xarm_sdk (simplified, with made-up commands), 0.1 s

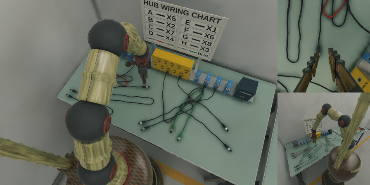R 587 116 926, 0 0 -100, 87 49 0, 28. Base. Camera 76 -202 1923, 37 27 -89, 44 -89 -9
arm.set_servo_cartesian([587.2, 115.9, 926.2, -179.8, -0.1, 119.3])
arm.set_gripper_position(180)
base.move(0.0, 0.0, 0.0)

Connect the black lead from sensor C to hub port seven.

arm.set_servo_cartesian([571.8, 111.9, 895.0, -179.8, -0.1, 115.3])
base.move(-0.1, 0.0, 0.0)
